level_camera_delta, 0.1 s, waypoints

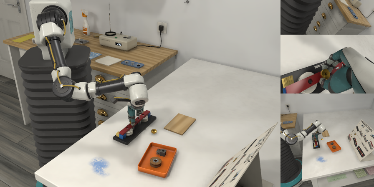R -32 764 1156, -1 100 0, -13 0 99, 18, tips 15 30 124, 24 63 125, 6 63 125, -10 40 64, -21 39 57. Base. Camera 825, 0 47 88, 100 -1 0

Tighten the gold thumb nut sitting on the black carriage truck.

R500500500500501500486t502519493i498489496m499489495r500500498l501501498 B500500500
